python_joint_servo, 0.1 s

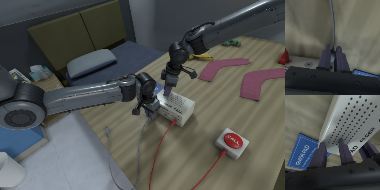R joints -44 42 -16 120 -30 -47 9, 142 -232 100, 12 21 -97, -87 50 0, 32. L joints 0 3 -82 80 -2 -77 19, 88 -113 34, 0 0 -100, 90 43 0, 15. Torso joints 630. Base. Camera -282 -11 559, 70 -16 -70, -36 -92 -15
right.servo_j([-0.765, 0.732, -0.271, 2.103, -0.523, -0.812, 0.153])
right.gripper.move(0.032)
left.servo_j([-0.001, 0.047, -1.436, 1.395, -0.026, -1.346, 0.336])
left.gripper.move(0.015)
torso.move(0.630)
base.move(0.000, 0.000, 0.000)

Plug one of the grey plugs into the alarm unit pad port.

right.servo_j([-0.754, 0.723, -0.281, 2.081, -0.510, -0.800, 0.135])
left.servo_j([0.000, 0.041, -1.434, 1.394, -0.028, -1.352, 0.334])
left.gripper.move(0.000)
torso.move(0.629)
